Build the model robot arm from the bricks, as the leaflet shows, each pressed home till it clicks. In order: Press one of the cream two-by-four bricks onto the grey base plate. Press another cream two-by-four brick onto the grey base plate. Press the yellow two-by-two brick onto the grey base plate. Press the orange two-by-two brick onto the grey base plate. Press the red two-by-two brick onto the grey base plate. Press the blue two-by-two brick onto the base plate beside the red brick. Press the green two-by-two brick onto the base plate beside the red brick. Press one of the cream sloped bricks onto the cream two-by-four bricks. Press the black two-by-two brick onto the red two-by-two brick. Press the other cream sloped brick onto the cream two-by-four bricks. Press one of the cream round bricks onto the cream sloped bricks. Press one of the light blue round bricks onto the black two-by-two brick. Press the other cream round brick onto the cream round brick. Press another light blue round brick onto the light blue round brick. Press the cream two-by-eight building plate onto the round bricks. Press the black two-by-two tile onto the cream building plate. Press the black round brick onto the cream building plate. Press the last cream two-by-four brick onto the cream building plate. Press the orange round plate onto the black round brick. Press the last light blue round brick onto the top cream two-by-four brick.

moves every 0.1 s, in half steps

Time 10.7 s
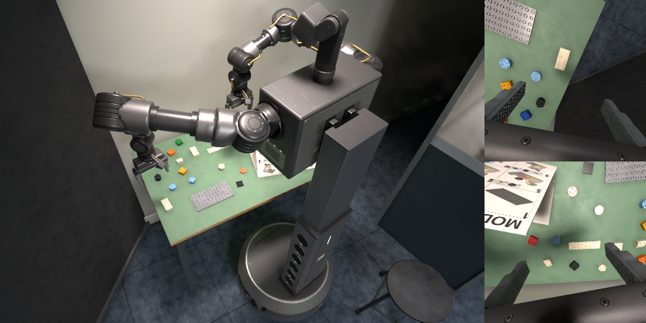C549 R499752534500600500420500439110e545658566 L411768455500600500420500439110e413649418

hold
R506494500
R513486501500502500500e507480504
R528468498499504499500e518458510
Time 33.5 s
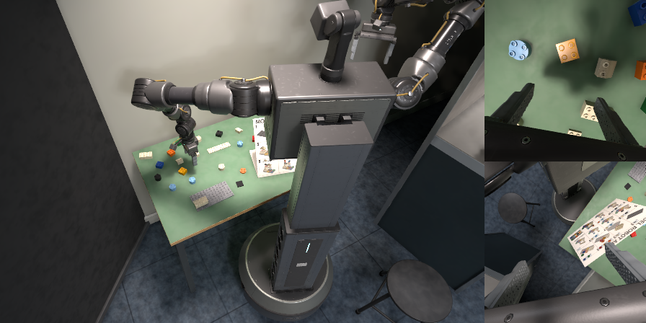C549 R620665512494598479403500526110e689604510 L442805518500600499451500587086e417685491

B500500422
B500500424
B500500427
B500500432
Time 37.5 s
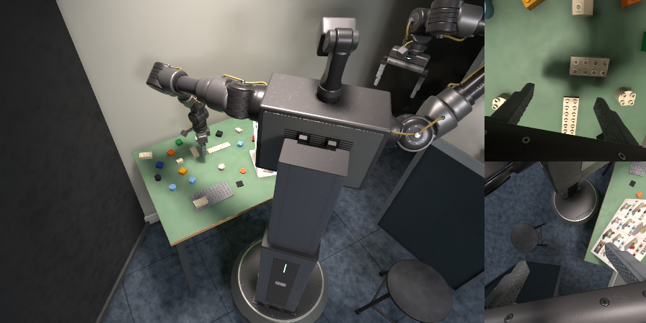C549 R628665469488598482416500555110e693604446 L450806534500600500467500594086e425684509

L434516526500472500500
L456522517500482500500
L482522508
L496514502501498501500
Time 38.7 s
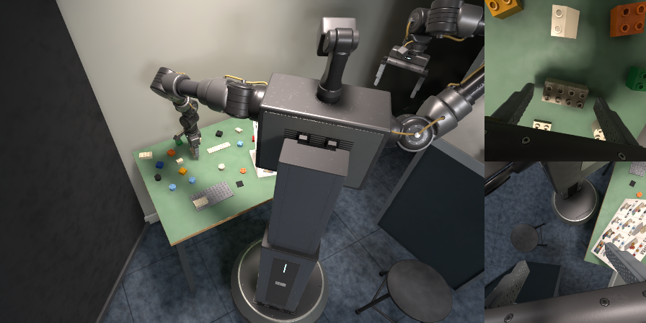C549 R628665469488598482416500555110e693604446 L440817538500600500454500589086e429692511

L500520500
L501508501
hold
hold
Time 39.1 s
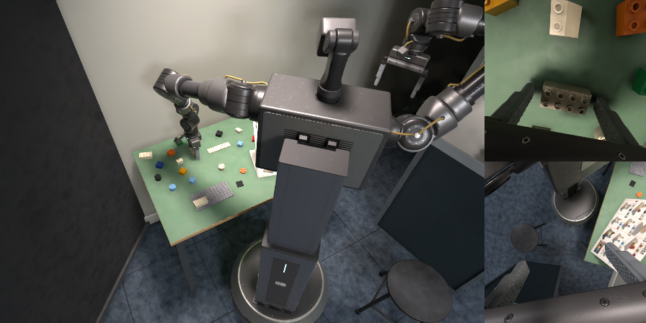C549 R628665469488598482416500555110e693604446 L440820538500600500454500589086e430693512

L500500500500500500460
L500500500500500500460
L500500500500500500460
L501500499500500500460
L499500499500500500460
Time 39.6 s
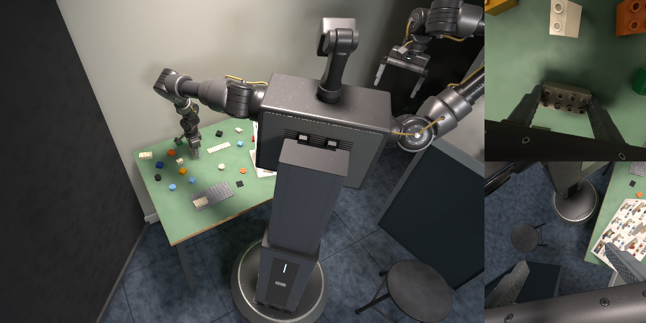C549 R628665469488598482416500555110e693604446 L440820538500600500454500589063e431693512

L499500499500500500490
L500500500500500500490
L500500500500500500490
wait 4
L501488499
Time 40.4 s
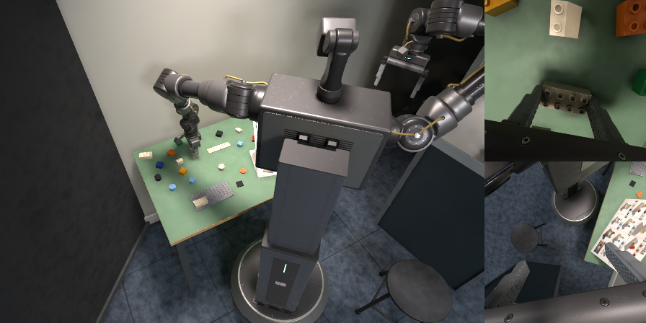C549 R628665469488598482416500555110e693604446 L440819538500600500454500589062e430693512

L503472497
L501456490500506500500
L503448476500516497500
L506458449499532499500
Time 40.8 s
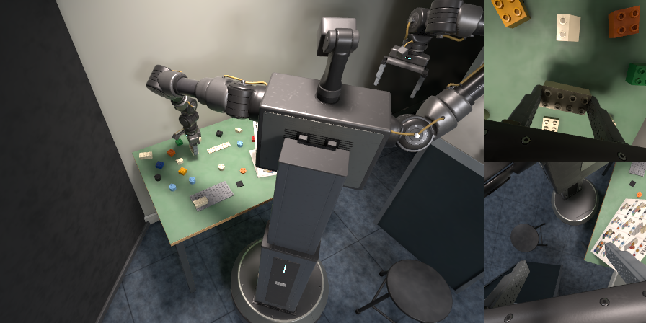C549 R628665469488598482416500555110e693604446 L440810534500600500462500592062e425687508

L511476424500546500500
L515490409500556500500
L517494403500560500500
L517496400500560500500
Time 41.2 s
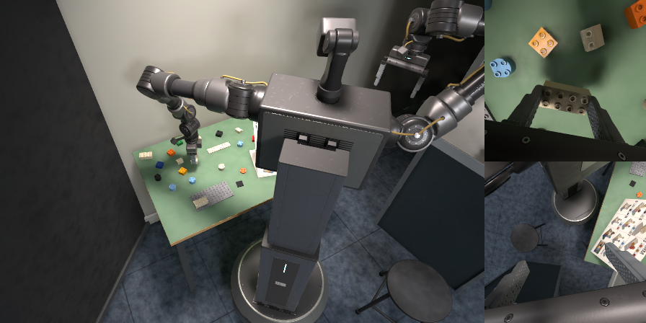C549 R628665469488598482416500555110e693604446 L444808514500600500503500600062e419683500

L513496399500560500500e475496453
L513496399499560499500e479496460
L514496397499560499500e485498468
L516496401501560499500e488502471
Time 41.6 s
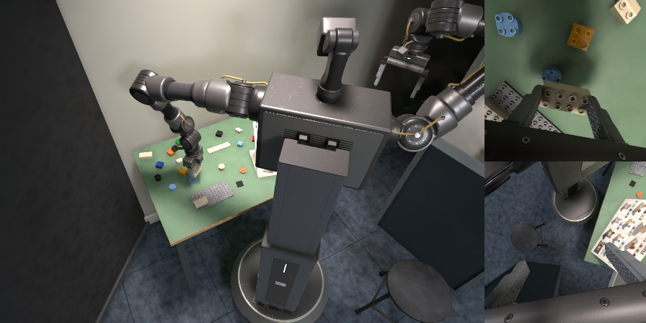C549 R628665469488598482416500555110e693604446 L447807493500600500546500589062e415682492

L516496401500560500500e489504474
L514496400500560500500e493510478
L514500403500558500500e496518480
L511508416500552500500e499526483
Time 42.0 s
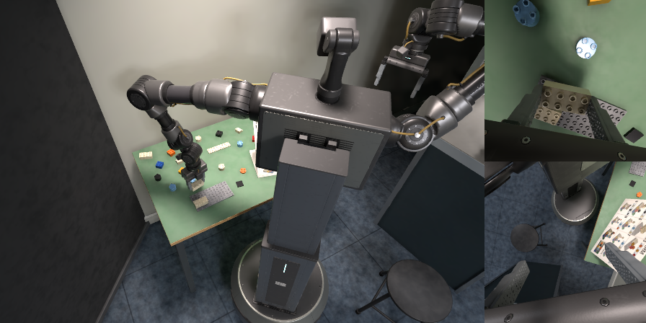C549 R628665469488598482416500555110e693604446 L450807472500600500579500562062e413684487

L506516436501542499500e504532490
L505520459501526499500e505530494
L502522483
hold
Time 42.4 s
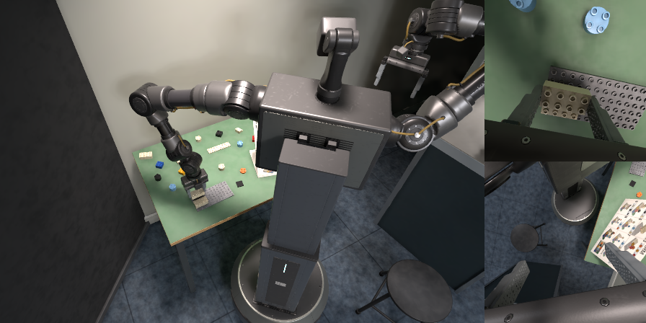C549 R628665469488598482416500555110e693604446 L451811465500600501587499549062e414690486

L500504500
hold
hold
L500504500
L500510500
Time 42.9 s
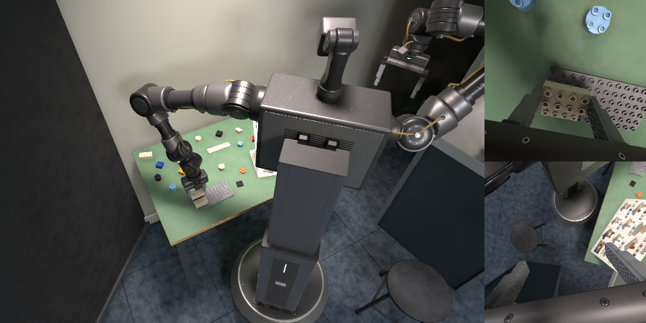C549 R628665469488598482416500555110e693604446 L451812465500600501587499549062e415691486

L500516500
L500520500
L500518500499498501500
L500514500
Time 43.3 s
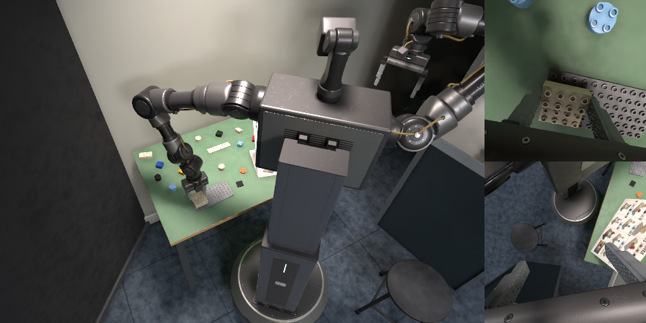C549 R628665469488598482416500555110e693604446 L451816465500600500587500550062e416694487

L503508497500500500500
L504504493
L501502496
L501502499
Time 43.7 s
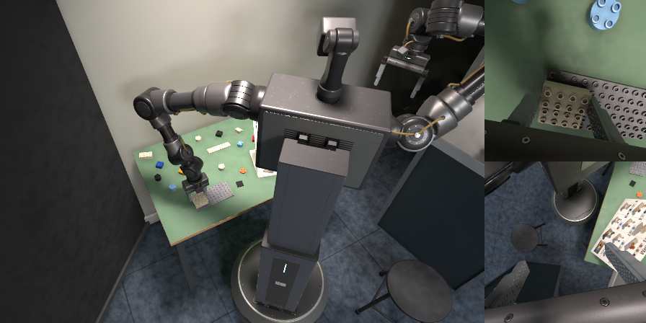C549 R628665469488598482416500555110e693604446 L451817464500600500587500549062e417696487

L501502501
L503502503
L500500500
L497500497
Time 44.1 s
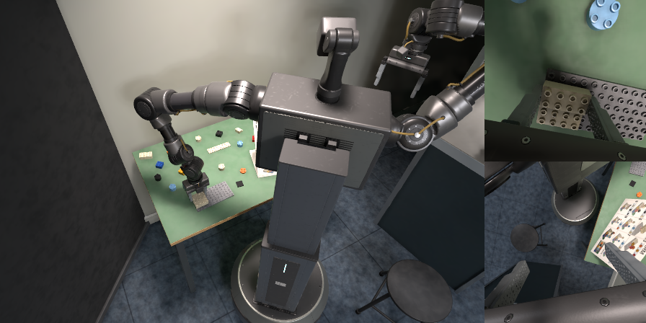C549 R628665469488598482416500555110e693604446 L451817464500600500587500549062e417696487

L496500496
hold
L500500500
L503500503
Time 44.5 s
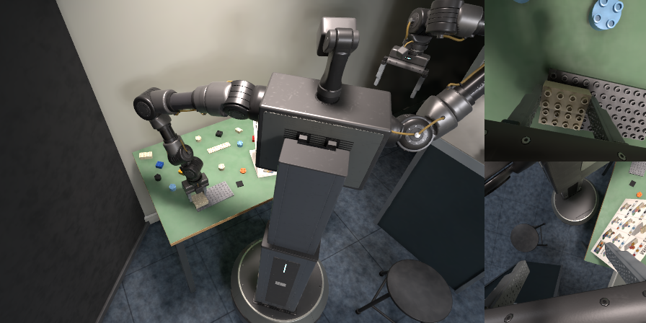C549 R628665469488598482416500555110e693604446 L451817464500600500587500549062e417696487

hold
L500502500
L499512499
L499520499
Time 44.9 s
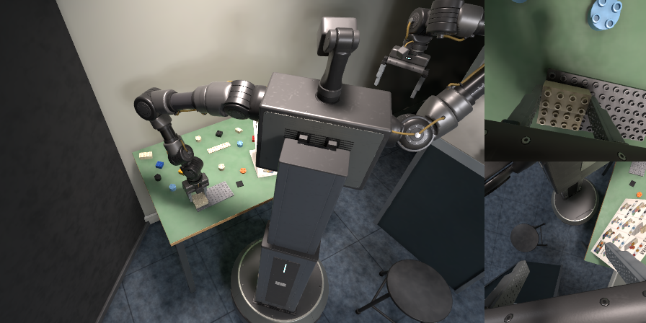C549 R629665469488598482416500555110e693604446 L451817464500600500587500549062e417697487

L499524499
L499526499
hold
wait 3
L499510499
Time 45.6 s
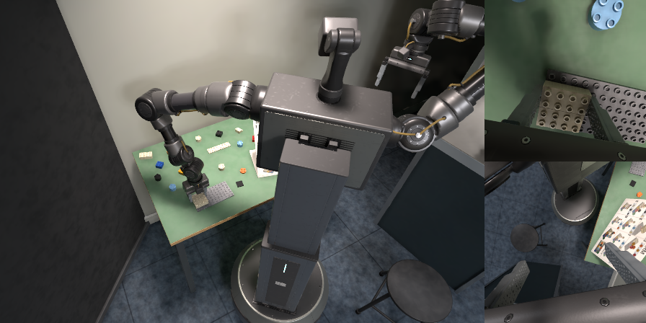C549 R629666468488598482416500555110e693604446 L451818464500600501587500549062e417697487

L500502497499500499517
L500500497
hold
hold
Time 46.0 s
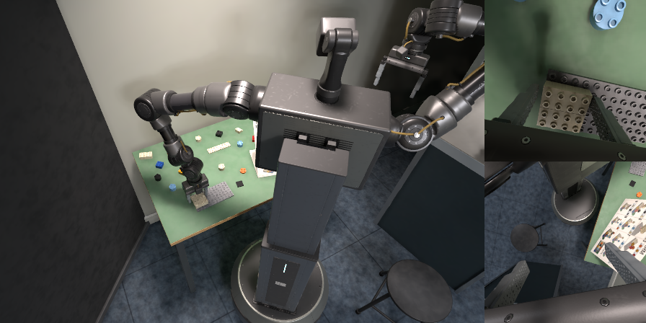C549 R628665469488598482416500555110e693604446 L451818464500600500587500549079e417697487

hold
hold
hold
hold
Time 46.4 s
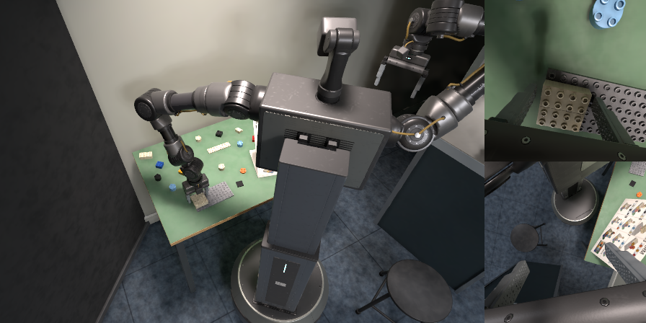C549 R628665469488598482416500555110e693604446 L451818464500600500587500550079e417697487

L499488501
L497472503500500500475
L492458512500494500500
L485450526500488500500
